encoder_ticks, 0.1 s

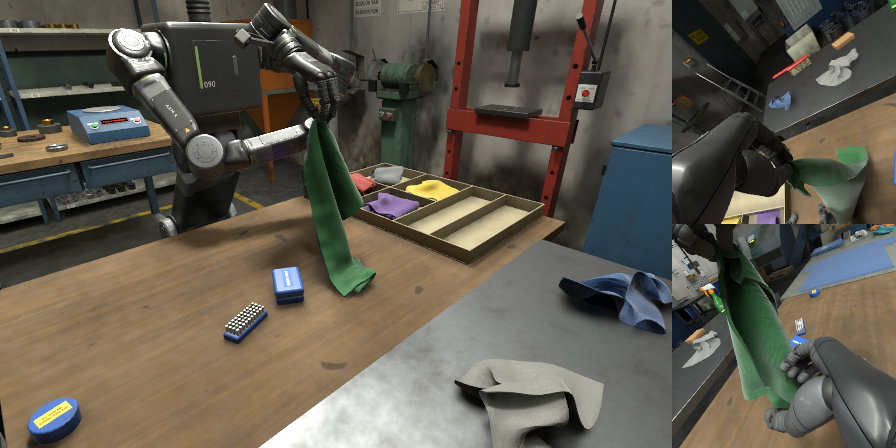R joints 41 -7 -67 77 -34 -112 160, 525 7 961, 87 0 -50, 0 -100 0, 50, tips 15 16 125, 21 82 126, 4 80 125, -13 80 122, -27 82 109. L joints 79 -1 -66 84 26 -104 73, 546 -63 1131, 17 2 -98, -97 -18 -17, 0, tips 13 -43 122, 18 -58 126, 3 -56 126, -13 -49 122, -27 -51 109. Torso joints 371. Base. Camera 1156 -634 1272, -64 65 -42, 72 70 -2
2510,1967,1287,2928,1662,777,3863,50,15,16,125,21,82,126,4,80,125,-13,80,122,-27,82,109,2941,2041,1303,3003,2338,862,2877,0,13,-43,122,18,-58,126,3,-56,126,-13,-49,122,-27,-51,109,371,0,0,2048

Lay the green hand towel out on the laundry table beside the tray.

2510,1968,1287,2929,1662,777,3863,45,15,21,125,21,80,126,4,78,125,-13,80,122,-27,82,109,2942,2040,1303,3003,2338,862,2877,0,19,-68,110,19,-38,118,5,-46,121,-13,-50,122,-27,-51,109,371,0,0,2048
